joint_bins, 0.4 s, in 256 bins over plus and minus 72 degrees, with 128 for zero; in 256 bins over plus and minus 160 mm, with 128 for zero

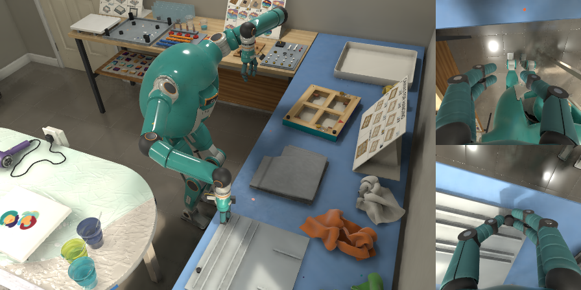R joints 74 85 -58 76 -86 81 75, 523 -506 825, 0 0 -100, -40 92 0, 13, tips 0 -15 146, 12 14 147, -12 15 147. L joints 123 71 -57 136 -56 97 7, 293 137 1052, 0 1 -100, -1 -100 -1, 40, tips 0 29 146, 12 -28 147, -12 -28 147. Torso joints 412. Base. Camera 1037 -1251 2027, -42 61 -67, 85 52 -7

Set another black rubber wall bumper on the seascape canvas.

128 128 128 128 128 128 128 0 128 134 125 128 123 126 128 123 126 128 128 128 128 128 128 128 82 128 128 128 128 128 128 128 128 128 128 128 128 128
